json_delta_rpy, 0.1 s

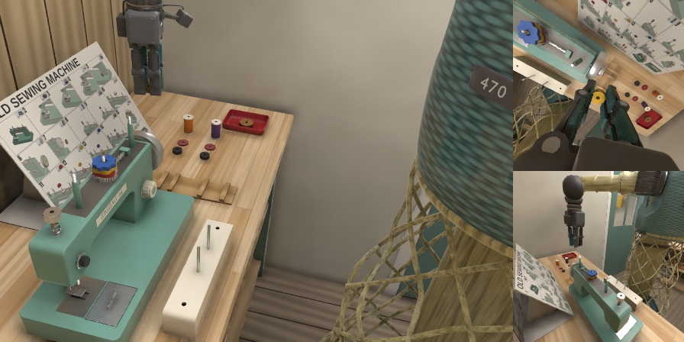R 420 -552 304, 0 0 -100, -41 -91 0, 21. Base. Camera 634 264 694, -41 -70 -58, -89 45 9

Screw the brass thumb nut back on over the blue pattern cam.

{"arm": {"position": {"x": 9.7, "y": 11.2, "z": -0.4}, "rotation": {"roll": 0.0, "pitch": 0.2, "yaw": 4.0}, "grip": 0.11}}
